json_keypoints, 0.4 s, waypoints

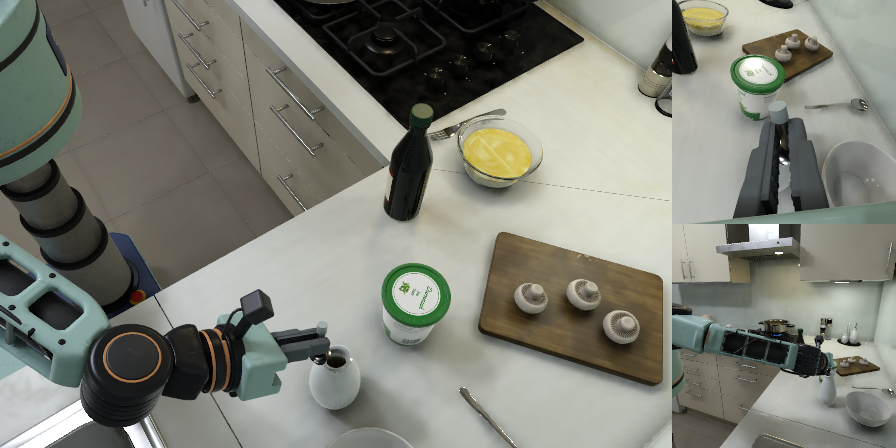R 244 -780 183, 88 -21 -42, -5 -93 35, 8. Camera 95 -973 794, 34 44 -83, 82 -58 3
{"arm": {"points": [138.2, -754.6, 233.4, 244.8, -766.9, 177.9, 243.3, -792.6, 187.6]}}

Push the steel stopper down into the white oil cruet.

{"arm": {"points": [147.9, -758.5, 233.5, 253.5, -773.5, 177.5, 252.5, -792.3, 184.3]}}
